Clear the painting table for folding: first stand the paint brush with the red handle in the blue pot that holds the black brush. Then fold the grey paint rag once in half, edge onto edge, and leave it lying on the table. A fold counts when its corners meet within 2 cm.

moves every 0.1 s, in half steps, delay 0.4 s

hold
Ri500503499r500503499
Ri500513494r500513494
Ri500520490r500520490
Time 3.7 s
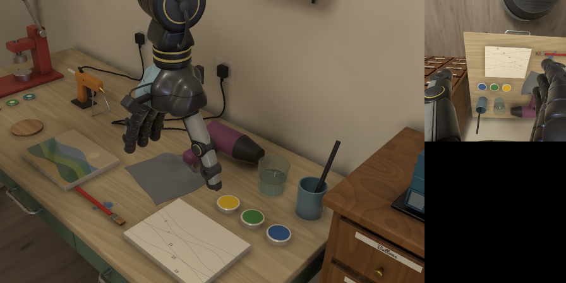C532 R486615419499600500428500569152t500408676i530590678m500590678r470590678e416457389

Ri500527483r500527483
Ri500521485r500521485
Ri500513489r500513489
R500500500i500507494r500507494
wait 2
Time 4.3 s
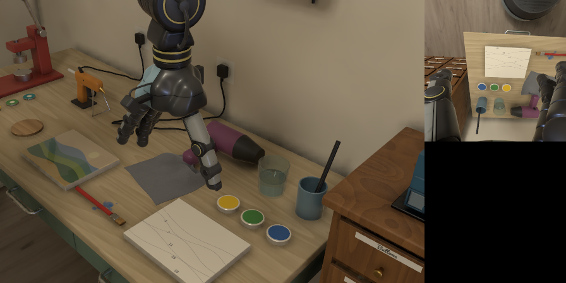C532 R485615419499600500428499569152t500407676i530615665m500590678r470615665e415457389

R490508512500508500500t500504500m500497500
R476518528500518500500t500507500m500493500
R457532548500532500500t500510500m500490500
R445542564499544498500t500510499m500490499
R435548571499548498500t500510499m500490499
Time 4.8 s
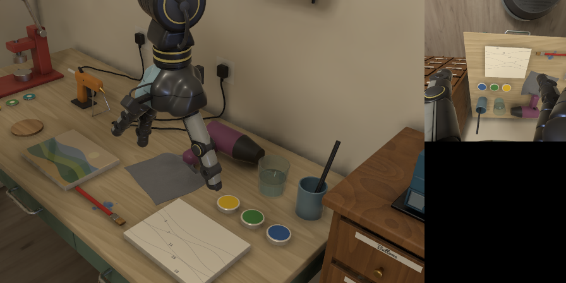C532 R485615419499600500428499569152t500408676i530625657m500590678r470625657e416457389

R436546573502548499500t500508500m500490500
R438546569502546499500t500506500m500490500
R443544565502544499500t500506500m500490500
R441544565500544500500t500507500m500489500
R441544565501544502500t500508500m500489500
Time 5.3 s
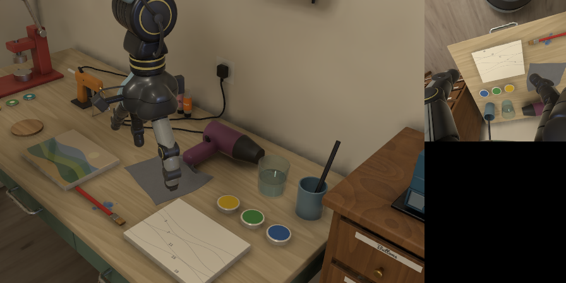C532 R473625434500600499456500590128t500422676i530625657m500574678r470625657e416458401

R443544565501544502500t500508500m500489500
R443542565502544499500t500508500m500489500
R441544565500544500500t500509499m500489497
R441544565500544500500t500509500m500488492
R440546568500544500500t500509500m500489488
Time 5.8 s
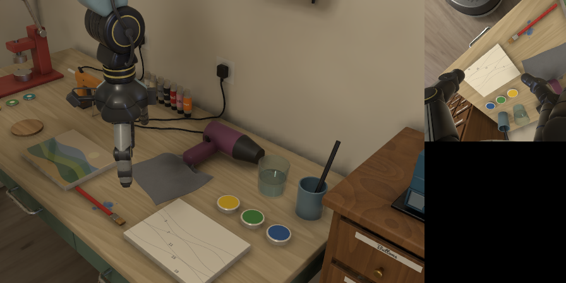C532 R457636451500600500496500600103t500432676i530625657m500558678r470625657e417461421

R438548569502544499500t500509500m500490486
R436556573503544501500t500509499m500490490
R436566573503540501500t500510495m500490495
R439576571500534500500t500510490m500492498
R442584567500528500500t500511486m500497499
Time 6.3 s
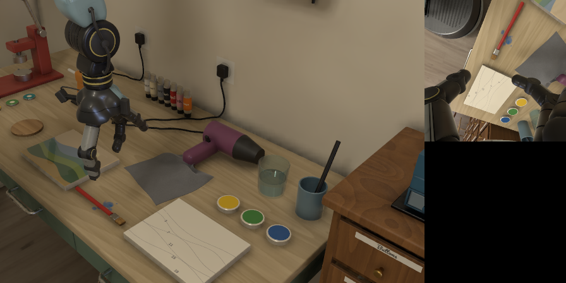C532 R442648468500600499536501593072t500444676i530625657m500539668r470625657e414467444

R448586557502522499500t500510486m500497499
R460582545502516499500t500510491m500498500
R475568526502510499500t500508496
R488552513t500507499
R498528501t500496504i500499501m500496499r500499501
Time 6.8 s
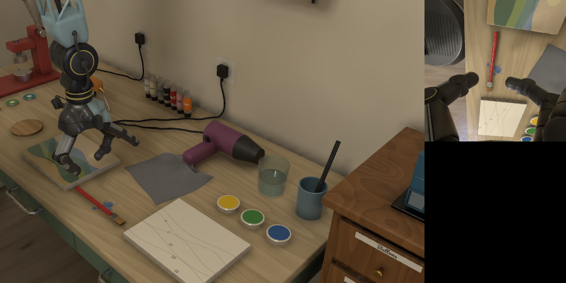C532 R426668487500600499564501576043t500461664i530625657m500527660r470625657e410482469

R502510499t500503501i500500501m500500501r500500501
Rm500501500
hold
Rm500501500
Ri500501499r500501499
